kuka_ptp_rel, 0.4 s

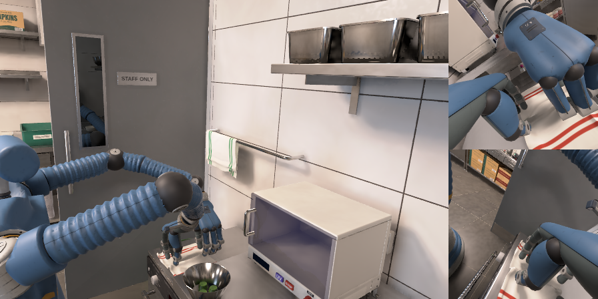R joints 118 19 45 96 -23 -31 -64, 610 8 48, 0 -1 -100, -2 100 -1, 37, tips 26 43 198, 37 105 200, 7 106 200, -22 107 194. L joints 101 16 62 61 -35 -53 -65, 769 8 47, 0 1 -100, -2 100 1, 37, tips 26 -43 198, 37 -106 199, 7 -106 199, -22 -106 194. Torso joints 89. Camera 90 -1157 859, 54 81 -23, 84 -54 4

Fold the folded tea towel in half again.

R: PTP_REL {A1 -1.76, A2 -0.26, A3 -0.33, A4 -0.37, A5 -0.45, A6 1.22, A7 -0.72}
R: GRIP(36.9)
L: PTP_REL {A1 -1.67, A2 -0.21, A3 -0.05, A4 -0.78, A5 0.30, A6 0.59, A7 -1.14}
L: GRIP(37.2)
